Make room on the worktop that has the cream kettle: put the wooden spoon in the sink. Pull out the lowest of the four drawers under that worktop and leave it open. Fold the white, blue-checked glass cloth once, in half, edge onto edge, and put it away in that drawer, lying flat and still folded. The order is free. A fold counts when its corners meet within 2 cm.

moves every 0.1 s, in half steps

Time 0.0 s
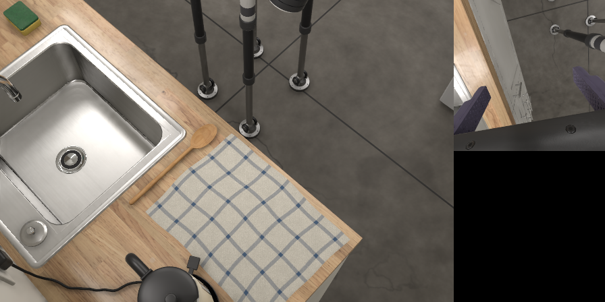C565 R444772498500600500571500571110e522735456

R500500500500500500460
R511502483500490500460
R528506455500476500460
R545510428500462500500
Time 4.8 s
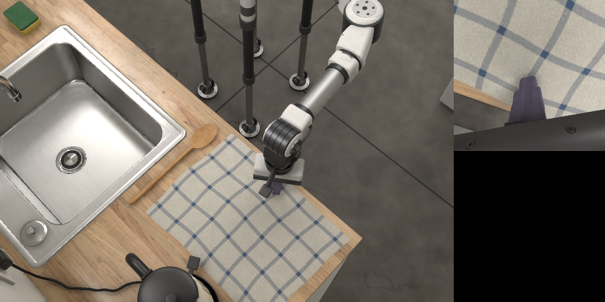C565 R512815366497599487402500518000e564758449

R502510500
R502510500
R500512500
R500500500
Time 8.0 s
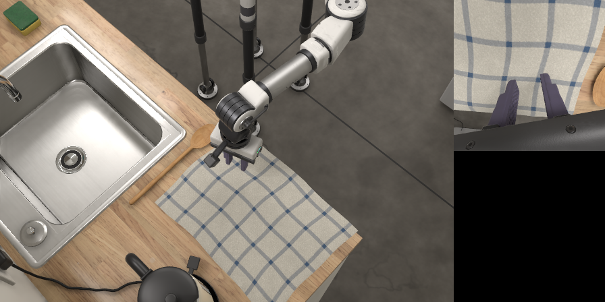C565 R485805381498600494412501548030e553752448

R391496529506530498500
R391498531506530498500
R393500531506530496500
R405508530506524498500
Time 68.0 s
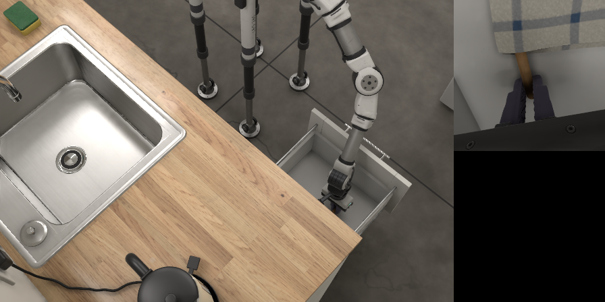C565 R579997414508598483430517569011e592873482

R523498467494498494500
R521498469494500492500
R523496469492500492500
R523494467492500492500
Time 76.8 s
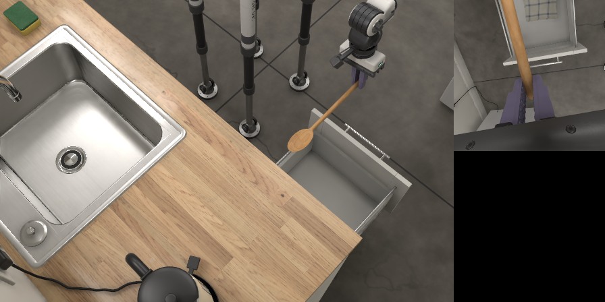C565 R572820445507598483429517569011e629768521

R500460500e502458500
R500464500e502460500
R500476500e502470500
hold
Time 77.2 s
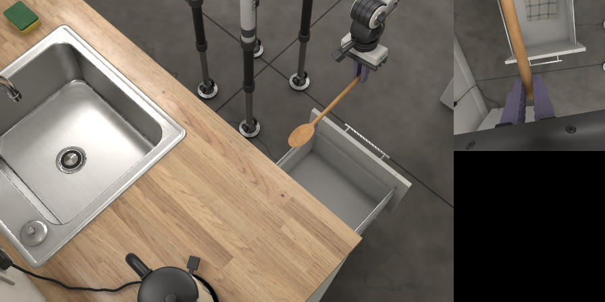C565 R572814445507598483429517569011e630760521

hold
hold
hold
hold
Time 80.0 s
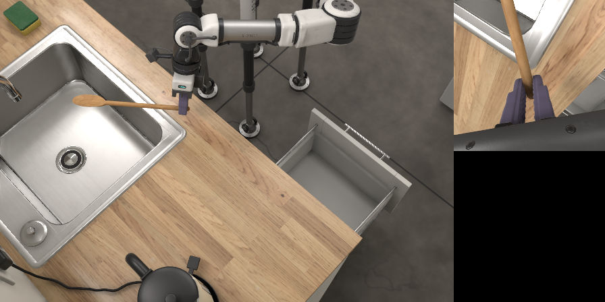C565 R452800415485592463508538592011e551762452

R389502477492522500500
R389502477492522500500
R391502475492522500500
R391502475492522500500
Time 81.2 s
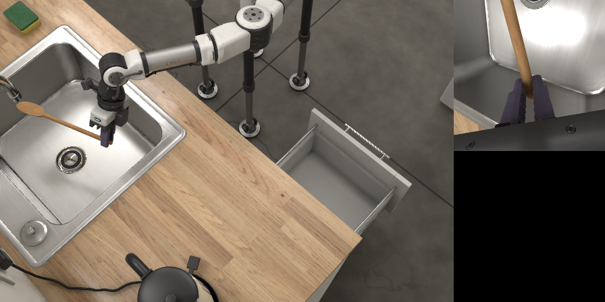C565 R402822403474588461537547580011e500777461

R492586490
R494580492
R496574494
R498572496
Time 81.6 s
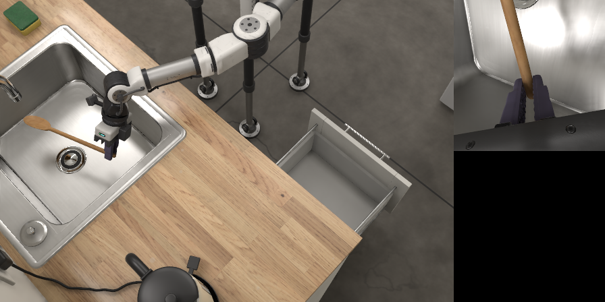C565 R400839402474588461536547580011e499786461

R500570498
R500566500
R500554500
R500540500
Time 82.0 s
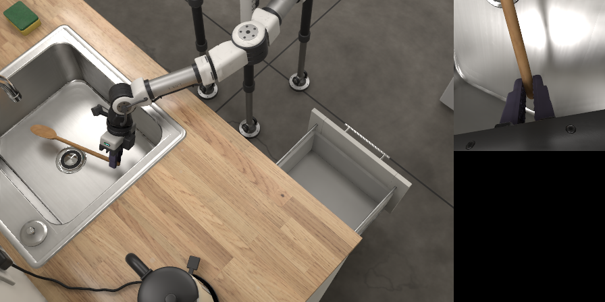C565 R400851402474588460537547580011e498793461

R502522500
hold
hold
hold
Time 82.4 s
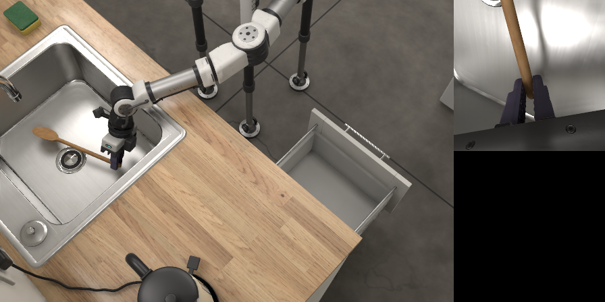C565 R400853402474588460536547580011e499794461

hold
hold
R500504500
R500508500
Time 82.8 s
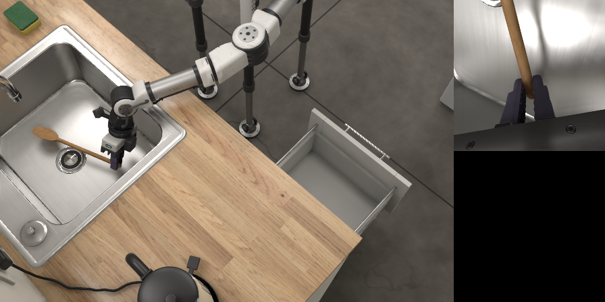C565 R400854402474588460536547580011e499794461

R500512500
R498512500
R498512500
R500510500
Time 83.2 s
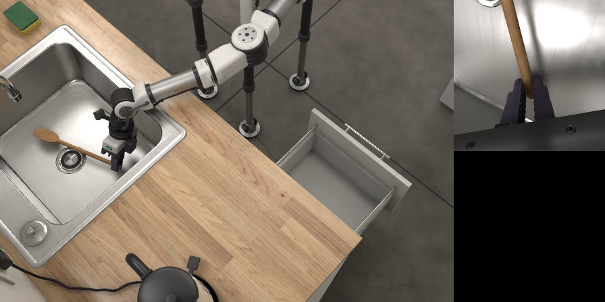C565 R400856402474588460536547580011e498795462

R500510502
R500512502
R500512500
R500512500
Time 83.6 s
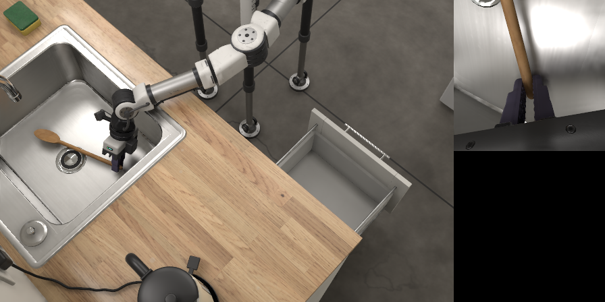C565 R400858402474588460536547580011e498796462

R500500500
hold
hold
hold
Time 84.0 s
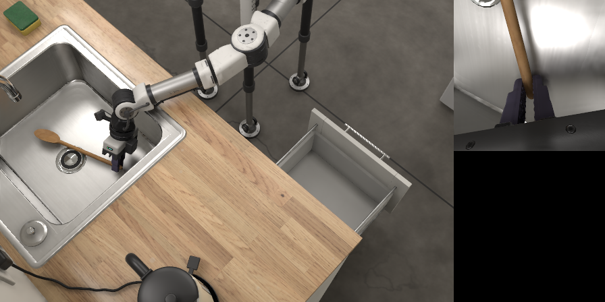C565 R400858402474588460536547580011e498796462

hold
hold
R500498500500500498515
hold
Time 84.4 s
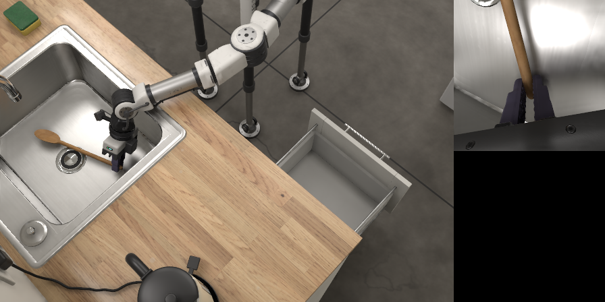C565 R400857402475588460537547580011e498796462

hold
R500494500
R500474500
R500450500
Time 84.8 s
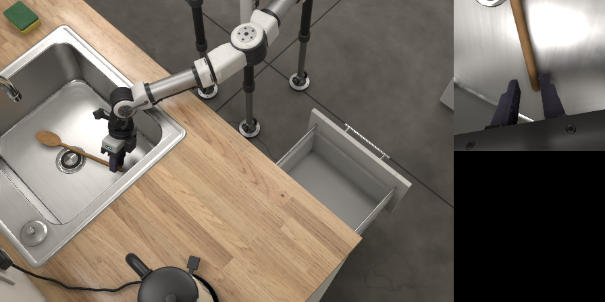C565 R400854402475588460537547580026e498795462

R500430500
R500428500
R500430498
R500430500
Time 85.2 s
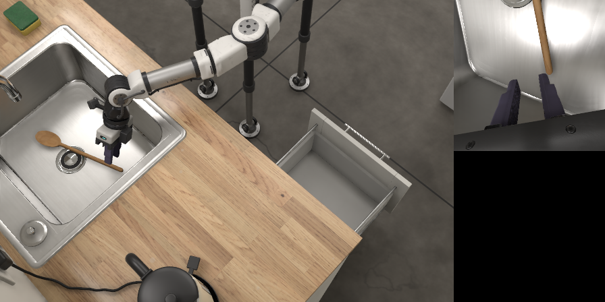C565 R400839402474588460537547580026e498788462

R502428502
R504426504
R508416506
R513402511
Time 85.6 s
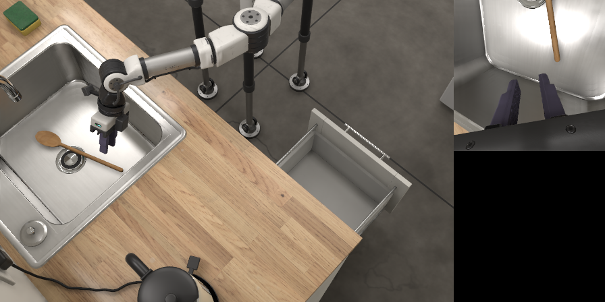C565 R401822403474588460537547580026e499780462

R521394515
R529398521500498500500
R549414528502492500500
R572432537504486500500
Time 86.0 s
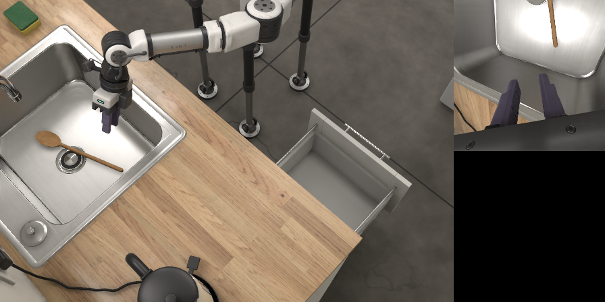C565 R409803408476588460534547582026e506768460

R590456544506482500500
R598476548508478500500
R602486550508478500500
R602488550508478502500
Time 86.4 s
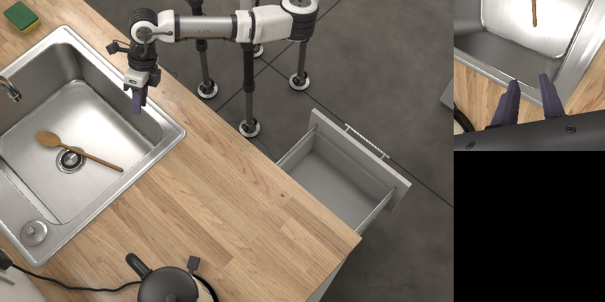C565 R430797418481590460521543588026e527760455

R604488550508478502500e594488488
R604488550508476500500e585510486
R602488550508476500500e582512490
R602490548510476502500
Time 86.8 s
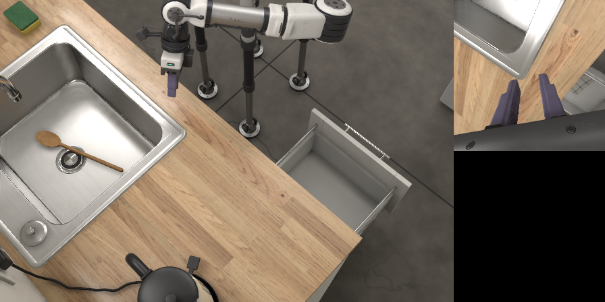C565 R451794428486591462506539592026e546760453

R606494543510476502500
R610498535508476502474
R611506523508474504500
R613514513508472506500
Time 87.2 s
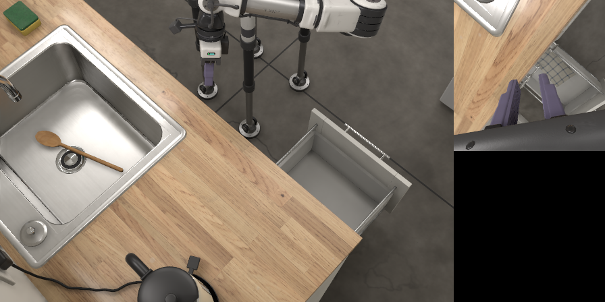C565 R474794435490593465488534593025e565759455

R610524499508472508500e599528520
R608532487506472508500e597536524
R603538474506472510500e593542528
R599542466504472510500e585544530
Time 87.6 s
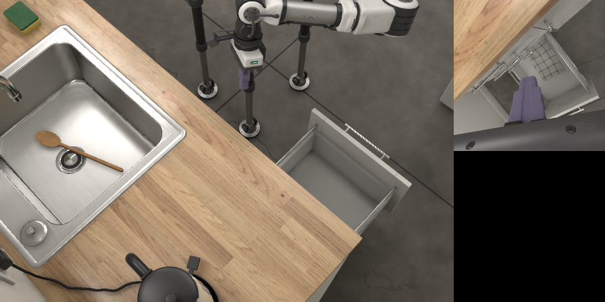C565 R496801431491594467468529590000e586766460

R594546458504472510500
R590550456504474510500
R590550454502474510500
R590550456502474510500
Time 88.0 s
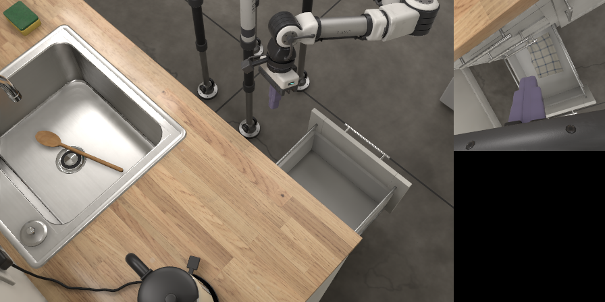C565 R515811422490594467449524583000e602776468

R586554456502476510500
R580560455500478510500
R574570455500482510500e542564536
R566578457498484510500
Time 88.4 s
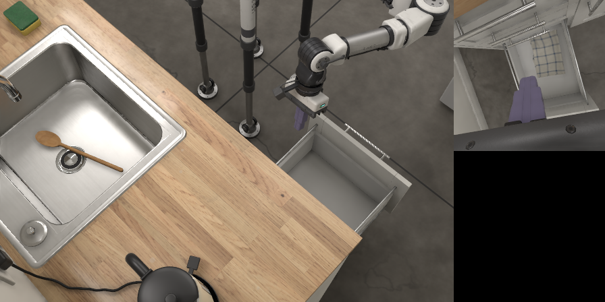C565 R531824412488593467436518575000e613787476

R556586460496488510500
R546592462494490510500
R537598464494494508500
R529602467492498506500
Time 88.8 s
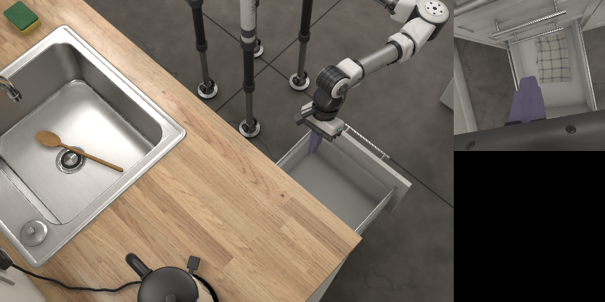C565 R540844404484591463431516570000e619801483

R521604469492500506500
R515606471492500508500
R515606471492502508500
R515606471490502506500
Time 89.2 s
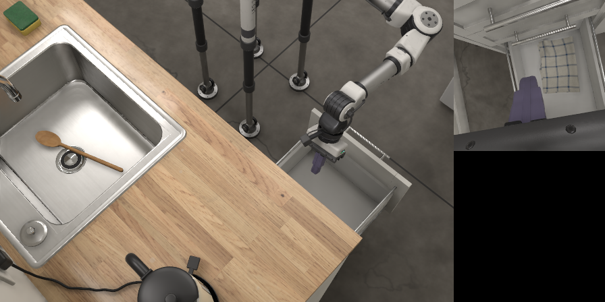C565 R544866398479588458430516570000e619815488

R515606471490502506500
R513606471490502506500
R513600471492502506500
R513590475492500506500
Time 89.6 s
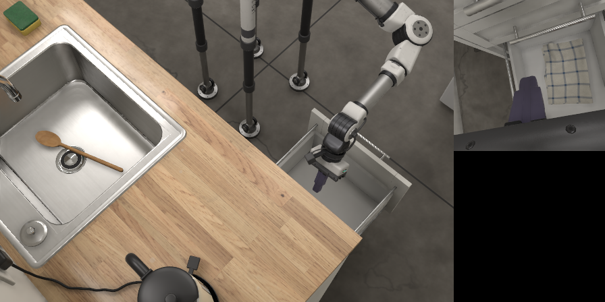C565 R546887392474585453430517570000e617827491

R509568482494500504500
R505544488496500502500
R504520494
R502506498
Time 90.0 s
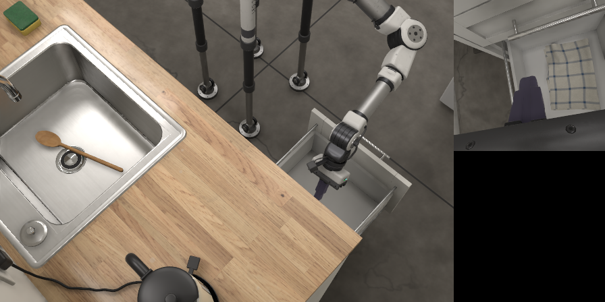C565 R548896390473583451430518569000e614833493

R500500500
hold
hold
R500504500
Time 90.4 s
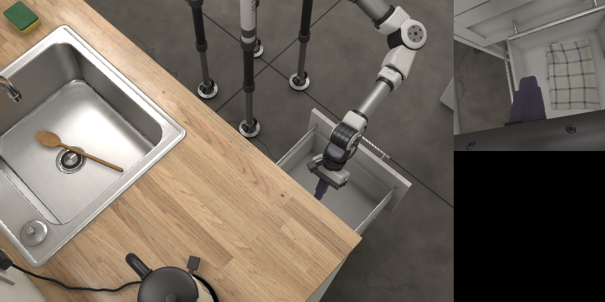C565 R548896390473583451430518569000e614833493

R500512500e496516504
R500522500e496526504
R500530500e500532502
R500536500e502538500
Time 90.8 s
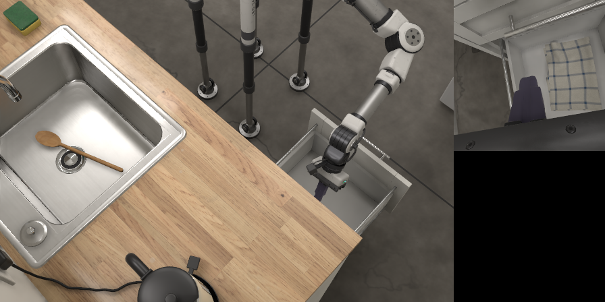C565 R548901390473583451430518569000e614837493

R500544500e502544500
R500550500e500548500
R500556500e498552502
R500554500e498550502
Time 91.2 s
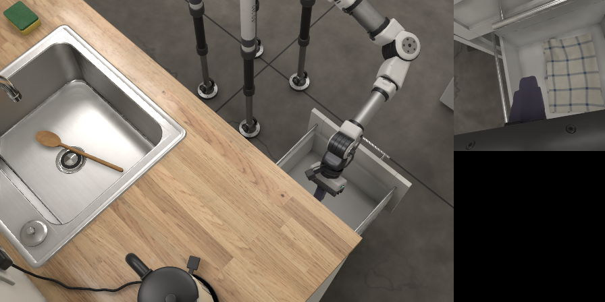C565 R548912390473583451430518569000e614847493

R500548500e500546500
R500548500e500546500
R500548500e500546500
R500546500e500546500
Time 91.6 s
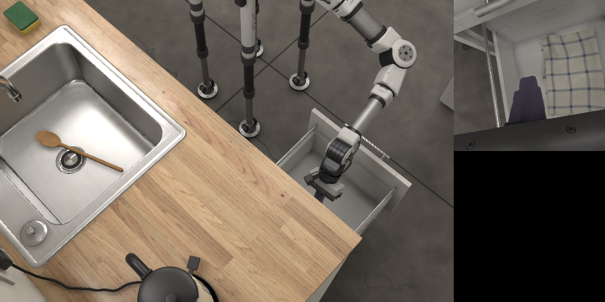C565 R548922390473583451430518569000e613857493

R500544500e500546500
R500542500e500546500
R500544500e500544500
R500544500e500542500
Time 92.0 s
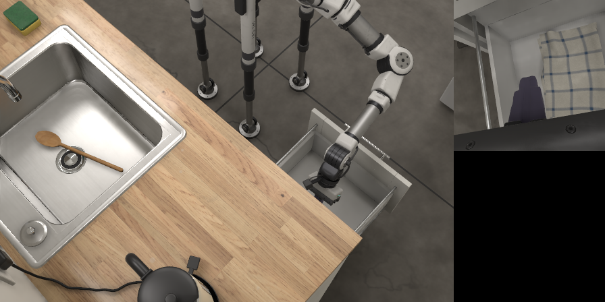C565 R548931390473583451430518569000e613867493

R500542500e500542500
R500544500e500544500
R500546500e500546500
R500548500e500546500
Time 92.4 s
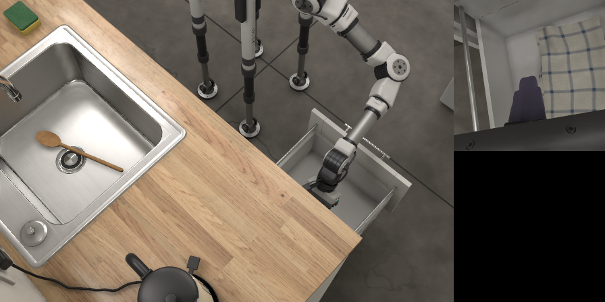C565 R548940390473583451430518569000e613876493

R500542500e500544500
R500542500e500542500
R500542500e500542502
R500540500e500540500
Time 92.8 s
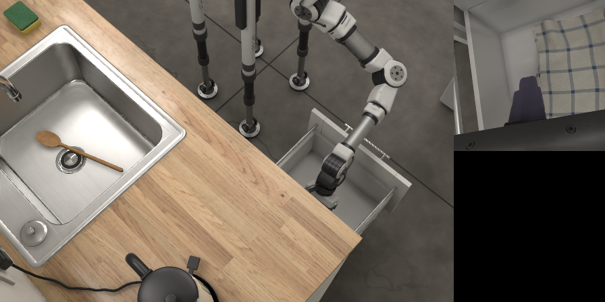C565 R548949390473583451430518569000e613885493

R500538500e502540500
R500544500e500544500
R500544500e500544500
R500544500e500542500
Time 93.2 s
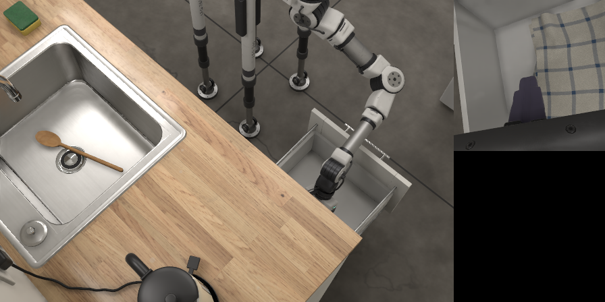C565 R548958390473583451430518569000e613894493

R500540500e500542500
R500542500e500542500
R500540500e502542500
R500534500e504540500
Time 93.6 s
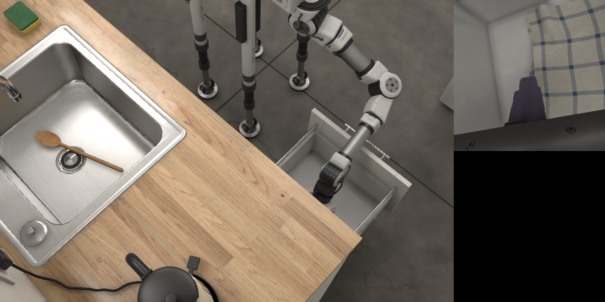C565 R548967390473583451430518569000e613902493

R500526500e504532500
R500516500e502518500
Re500508502
hold
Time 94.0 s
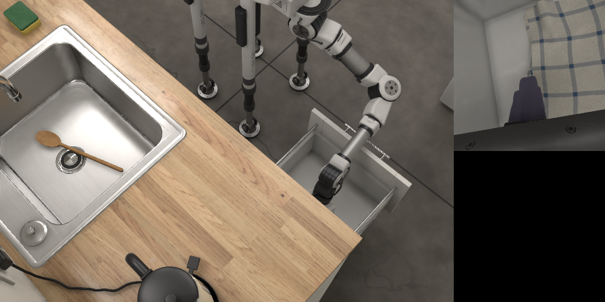C565 R548969390473583451430518569000e614907493

hold
Re504486494
Re511458482
Re515436471
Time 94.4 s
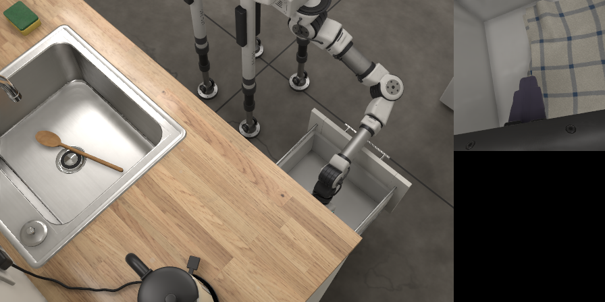C565 R547969390473583451430518569000e615903491

Re513430469
Re509426468
R500500500e503424466
Re496424464
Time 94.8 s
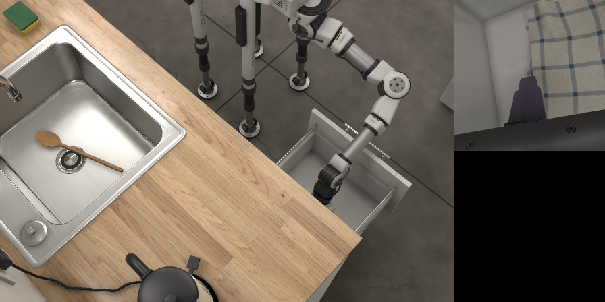C565 R547969390473583451430518569000e617888485

Re490428464
Re489444470
R502500500
hold
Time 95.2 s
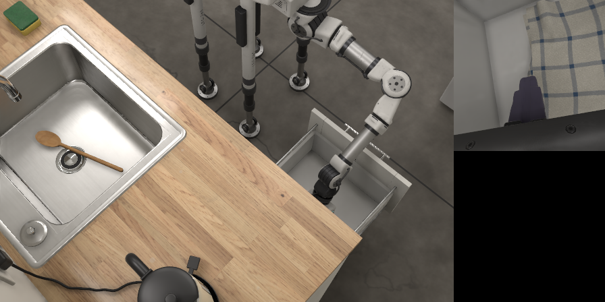C565 R548969390473583451430518569000e615877479

hold
R489516480
R476532463
R468542453
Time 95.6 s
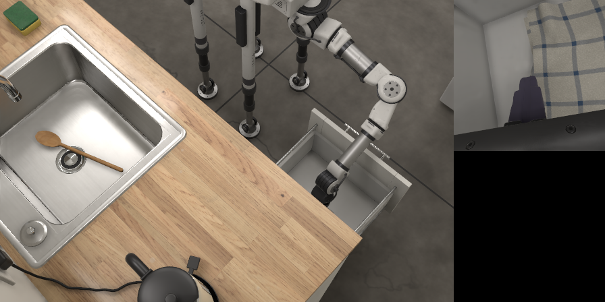C565 R544974385473583452430517569000e612880476

R468542451498500502500e450530460
R466540451
R468534451
R468530453
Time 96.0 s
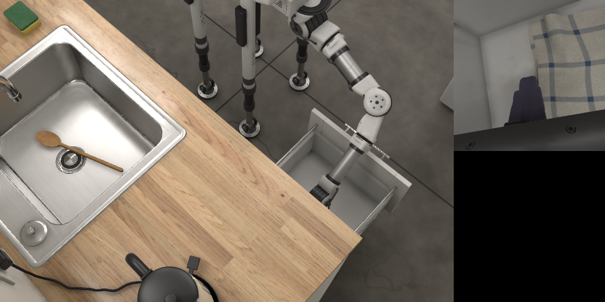C565 R538981375472582451430517569000e601886468

R468528455
R466526457
R466524455
R464522456
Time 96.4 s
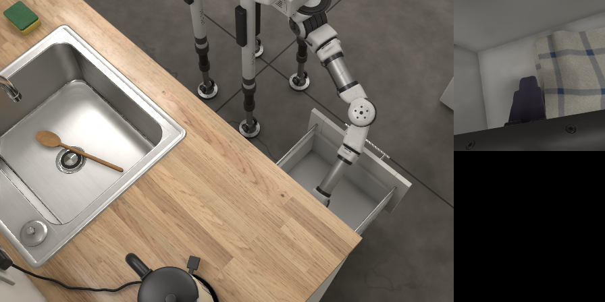C565 R530987366472582451430517569000e589891462

R466522457
R472518465
R481514475
R489508484
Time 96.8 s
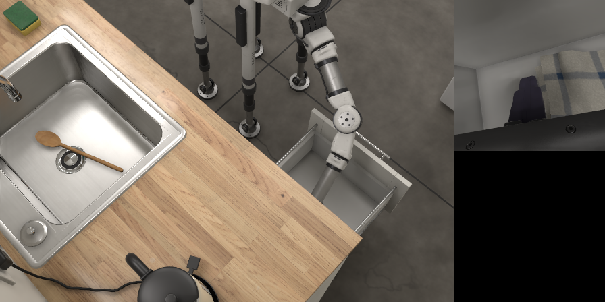C565 R525990359472582451430517569000e578897459

hold
hold
hold
hold
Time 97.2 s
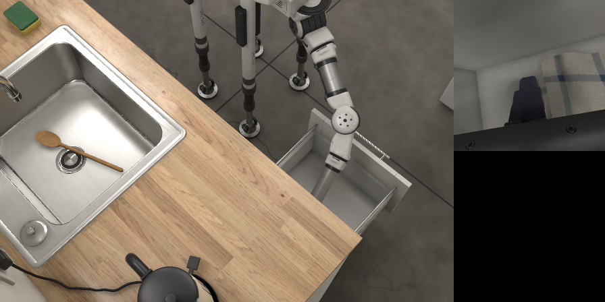C565 R525991359472582451430517569000e577897458

R498504500
R498508502
R496510502
R498510500
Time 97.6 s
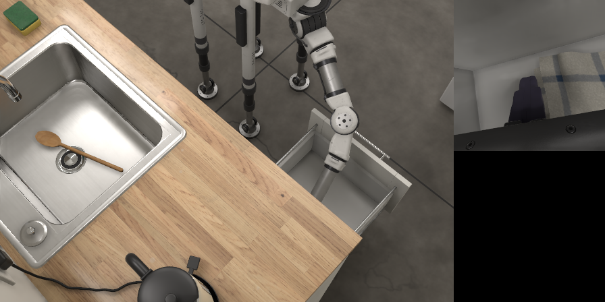C565 R524992359472582451430517569000e576898458

R498510500
R498510502
R498510502
R498510500
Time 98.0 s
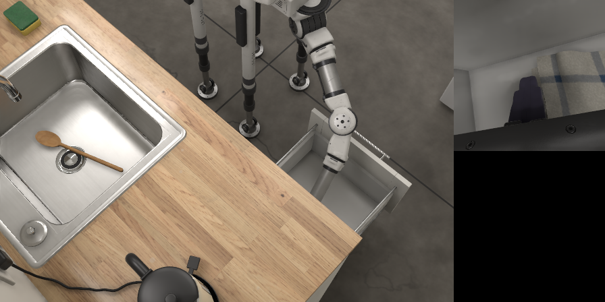C565 R524994359472582451430517569000e575900459

R500508500
R500508500
R500508500
R498508500
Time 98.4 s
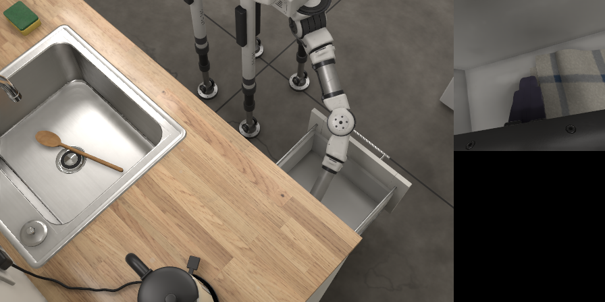C565 R524996359472582451430517569000e574901459

R500508500
R502508500
R500500500
hold
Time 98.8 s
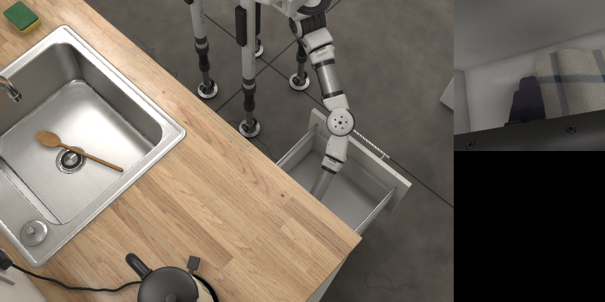C565 R524996359472582451430517569000e573901459

hold
hold
hold
hold
